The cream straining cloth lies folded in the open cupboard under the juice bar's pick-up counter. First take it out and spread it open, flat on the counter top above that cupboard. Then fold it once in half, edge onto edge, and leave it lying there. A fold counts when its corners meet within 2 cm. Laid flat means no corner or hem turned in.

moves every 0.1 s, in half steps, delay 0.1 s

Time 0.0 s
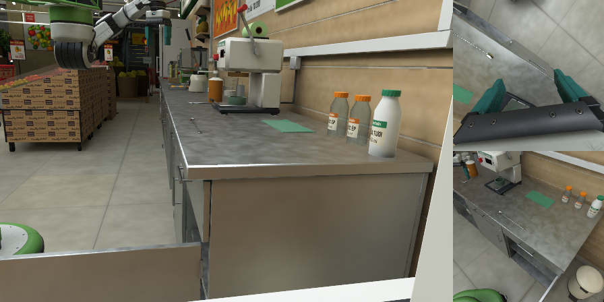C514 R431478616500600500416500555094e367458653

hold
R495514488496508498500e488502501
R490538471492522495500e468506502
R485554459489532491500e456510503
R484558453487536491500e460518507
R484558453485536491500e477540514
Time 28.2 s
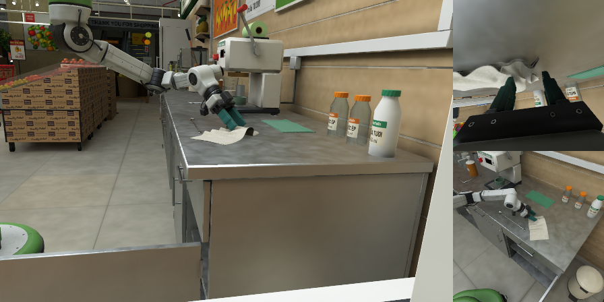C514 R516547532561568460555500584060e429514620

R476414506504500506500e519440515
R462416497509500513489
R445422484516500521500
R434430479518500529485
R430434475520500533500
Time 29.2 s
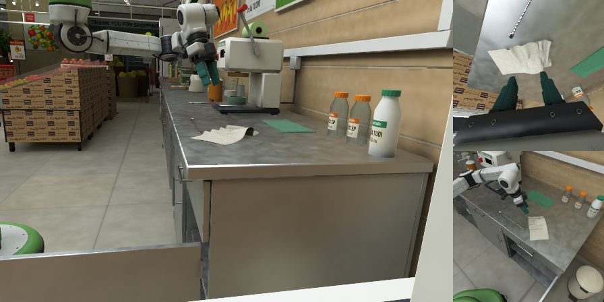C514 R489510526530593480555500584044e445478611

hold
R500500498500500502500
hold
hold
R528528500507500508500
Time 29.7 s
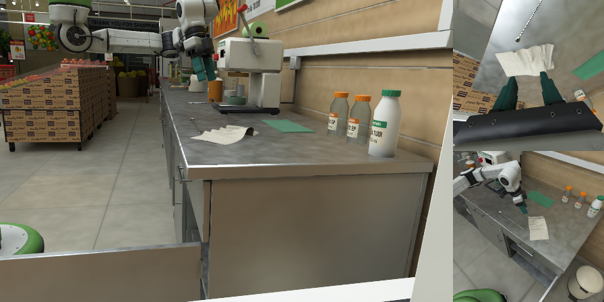C514 R488509525529594482555500584044e445477611

R556556500513500515503
R570570499516500521500
R568566501517500519504
R568568501517500519500
R568568501517500519500
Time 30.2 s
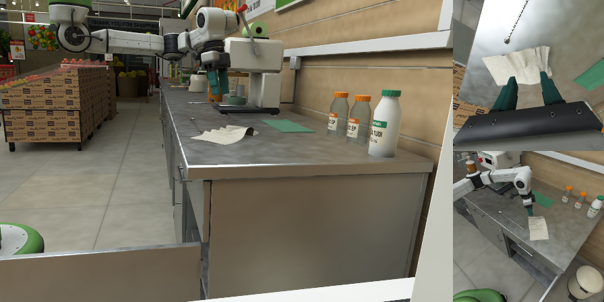C514 R503523525515599493555498584048e452481596

R562570499515500517500e522508420
R550570500513500513500e517508429
R532566500509500507500
R514562497
R502552494
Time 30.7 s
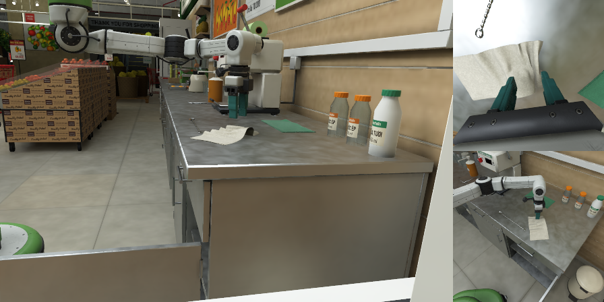C514 R515541525502600504555496583048e455485581

R496540494
R496520494
R498508498
R500500500
hold
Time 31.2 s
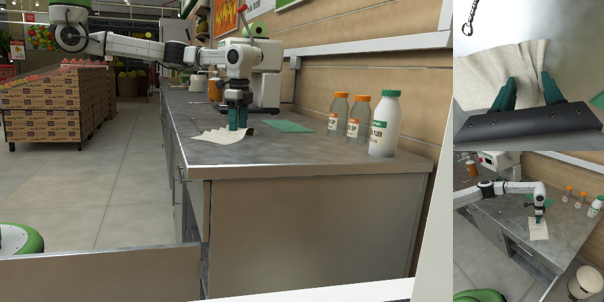C514 R515548524502600504555496583048e455489580

hold
R500502500
R498506498
R498508498
R498508498
R498508498
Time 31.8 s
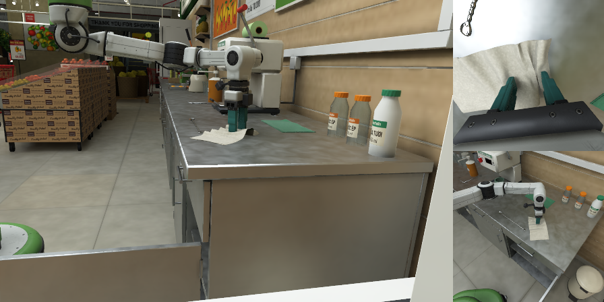C514 R515550524502600504555496583048e455489580

R498510498
R500510498
R500510500
R500508500
R500500500
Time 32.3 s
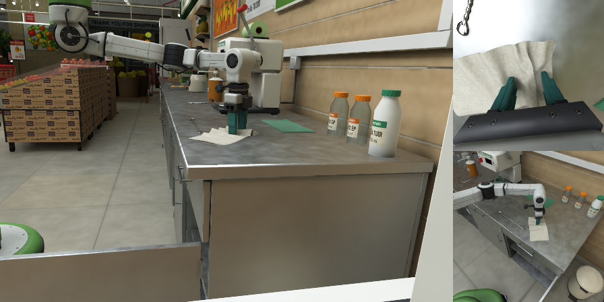C514 R514552524502600503555496583048e455491580

hold
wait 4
R500502500496500502500
R500504500492500505512
R502504504
R505502508498500500522
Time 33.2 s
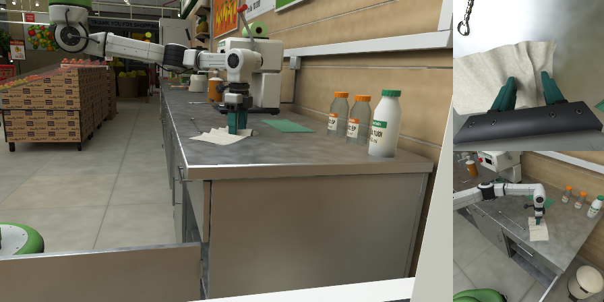C514 R514552524500600500556500583048e455491581

R507502512
R507502512500500500522
R507502512
R507502510500500500512
R507502512
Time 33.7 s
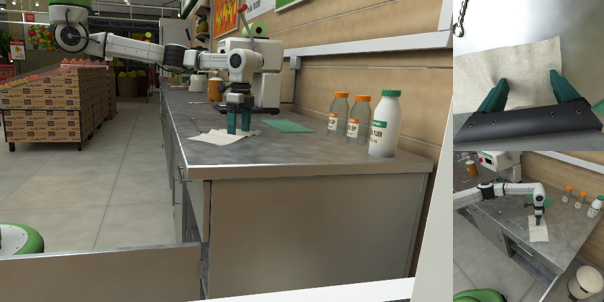C514 R516552526500600501556499583084e455491581

R505502510
hold
R502502502
hold
hold
hold
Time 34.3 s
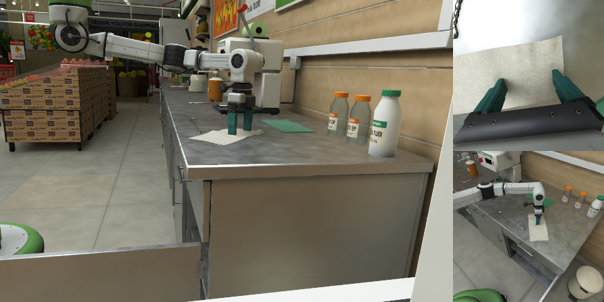C514 R517552528500600501555499583088e455491582

R494466494498502500497
R481434487498506500490
R458440469500518500486
R434472451500528500475e501488508
R419492440500534502500e500498502
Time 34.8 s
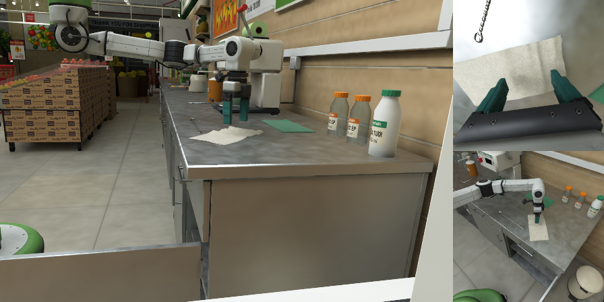C514 R509542521501600500565500576074e455488584

R417496440500534502477e500504498
R415500438500534502500e501508490
R415498438500534502484e501508486
R417496438500534502500e502504480
R421500442498532500492e504506474
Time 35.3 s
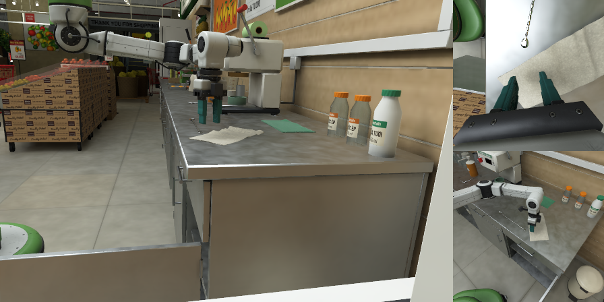C514 R487541506500600500585500553040e455489581

R434514453498526500500e502512478
R451530466500518500500
R474542480500510502500
R491542493
R500528500
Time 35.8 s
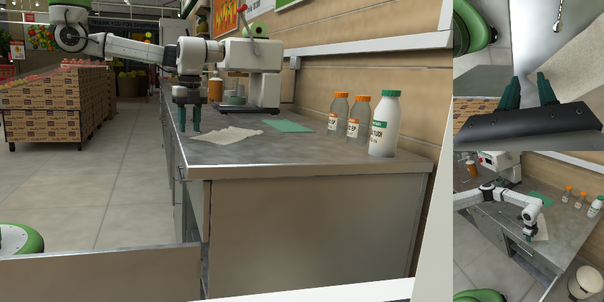C514 R477549498499600500592501540034e455494577

R500510500
hold
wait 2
R500502500
R500506500
R500510500
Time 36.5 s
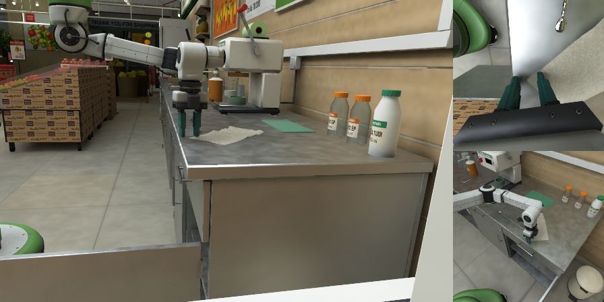C514 R477551498499600500591501540034e455495577

R500512500
R500512500
R500500500
hold
hold
hold
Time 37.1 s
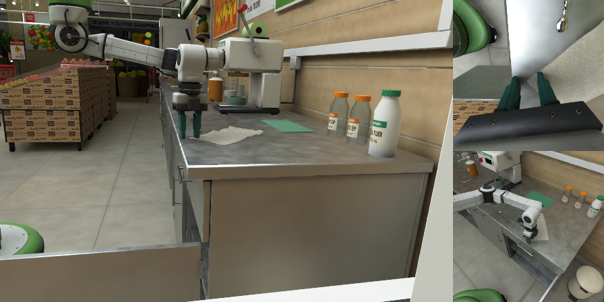C514 R477552498499600500591501541034e455495577

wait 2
R502500502500500500493
R504500502500500500487
R506500504
R506500504500500500480
R506500504
R506500504500500500480
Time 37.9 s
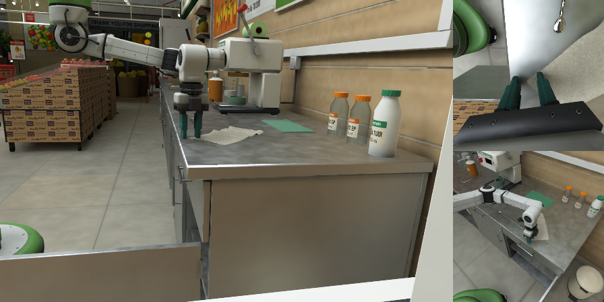C514 R478552498500600500591501541024e455495578

R506500504
R508500503500500500495
R506500502
R506500502
hold
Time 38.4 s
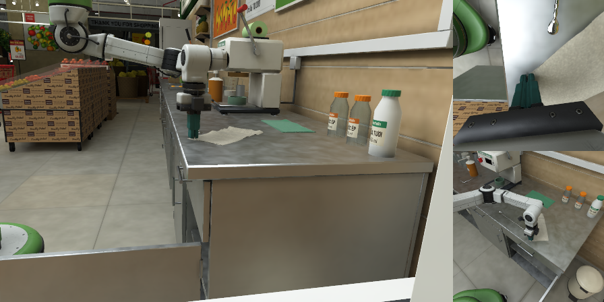C514 R480552499499600500591501541003e454495578

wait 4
R500502500
hold
hold
R510470495504510498500
R519440489508520497500
R525428480512526495500
